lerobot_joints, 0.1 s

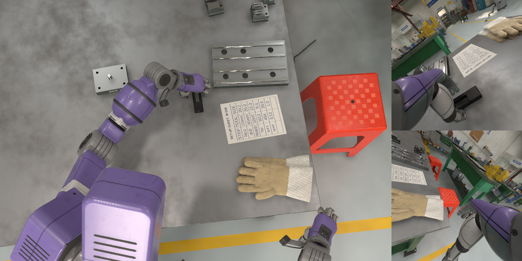R joints 41 40 1 119 35 -87 18, 499 -309 135, 0 0 -100, 100 0 0, 96, tips 15 -12 123, 21 106 124, 4 106 125, -13 107 122. L joints 68 27 -16 64 56 -68 -44, 631 250 36, 2 -2 -100, -75 66 -2, 47, tips 15 -16 125, 21 -78 126, 4 -79 126, -12 -78 121. Torso joints 363. Camera 280 -61 1371, 18 16 -97, 62 -78 -2
{"right_j1.pos": 41.1, "right_j2.pos": 40.1, "right_j3.pos": 0.8, "right_j4.pos": 119.0, "right_j5.pos": 35.5, "right_j6.pos": -86.6, "right_j7.pos": 17.6, "right_grip.pos": 100, "right_thumb_x.pos": 14.9, "right_thumb_y.pos": -12.0, "right_thumb_z.pos": 123.1, "right_index_x.pos": 21.1, "right_index_y.pos": 105.6, "right_index_z.pos": 124.2, "right_middle_x.pos": 3.9, "right_middle_y.pos": 106.3, "right_middle_z.pos": 125.3, "right_ring_x.pos": -12.6, "right_ring_y.pos": 106.7, "right_ring_z.pos": 121.6, "left_j1.pos": 68.3, "left_j2.pos": 26.6, "left_j3.pos": -15.8, "left_j4.pos": 64.1, "left_j5.pos": 56.5, "left_j6.pos": -68.2, "left_j7.pos": -43.7, "left_grip.pos": 49, "left_thumb_x.pos": 15.2, "left_thumb_y.pos": -15.9, "left_thumb_z.pos": 124.8, "left_index_x.pos": 21.3, "left_index_y.pos": -78.2, "left_index_z.pos": 125.8, "left_middle_x.pos": 4.1, "left_middle_y.pos": -78.6, "left_middle_z.pos": 125.9, "left_ring_x.pos": -12.2, "left_ring_y.pos": -78.5, "left_ring_z.pos": 121.3, "t1.pos": 363.1}

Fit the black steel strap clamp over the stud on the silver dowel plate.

{"right_j1.pos": 41.1, "right_j2.pos": 40.1, "right_j3.pos": 0.8, "right_j4.pos": 119.0, "right_j5.pos": 35.5, "right_j6.pos": -86.6, "right_j7.pos": 17.6, "right_grip.pos": 100, "right_thumb_x.pos": 14.9, "right_thumb_y.pos": -12.0, "right_thumb_z.pos": 123.1, "right_index_x.pos": 21.1, "right_index_y.pos": 105.6, "right_index_z.pos": 124.3, "right_middle_x.pos": 3.9, "right_middle_y.pos": 106.3, "right_middle_z.pos": 125.3, "right_ring_x.pos": -12.6, "right_ring_y.pos": 106.7, "right_ring_z.pos": 121.6, "left_j1.pos": 70.4, "left_j2.pos": 25.8, "left_j3.pos": -16.3, "left_j4.pos": 60.6, "left_j5.pos": 57.3, "left_j6.pos": -68.3, "left_j7.pos": -46.6, "left_grip.pos": 51, "left_thumb_x.pos": 15.3, "left_thumb_y.pos": -14.8, "left_thumb_z.pos": 124.8, "left_index_x.pos": 21.3, "left_index_y.pos": -78.9, "left_index_z.pos": 125.8, "left_middle_x.pos": 4.1, "left_middle_y.pos": -78.5, "left_middle_z.pos": 125.8, "left_ring_x.pos": -12.2, "left_ring_y.pos": -79.7, "left_ring_z.pos": 121.3, "t1.pos": 363.1}
